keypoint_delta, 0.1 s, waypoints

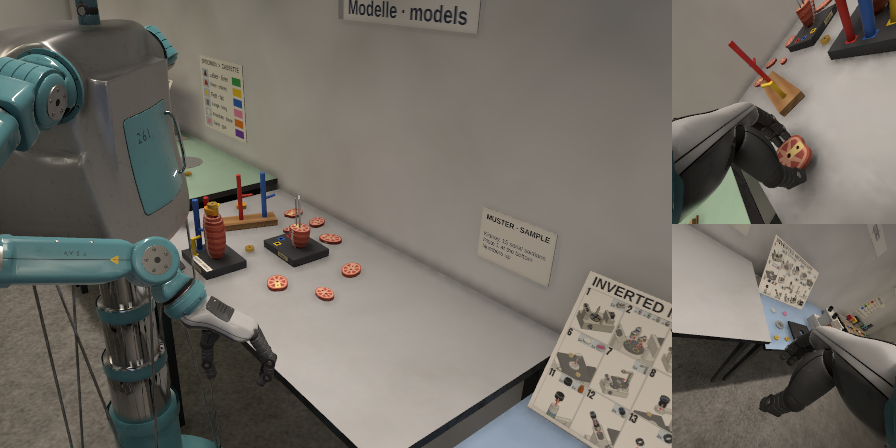R -151 570 714, 1 100 0, 99 -1 -10, 65, tips 15 7 125, 21 87 126, 4 87 125. L -517 715 1651, 1 100 0, -97 1 -24, 47, tips 15 -12 125, 22 -74 126, 4 -74 125. Base. Camera 750, 0 41 91, 100 0 0

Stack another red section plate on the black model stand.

R499500500502501501502500501t500501500i500499500m500500500 L511419495515500504486500498t501486499i500509499m500504499 B500500500
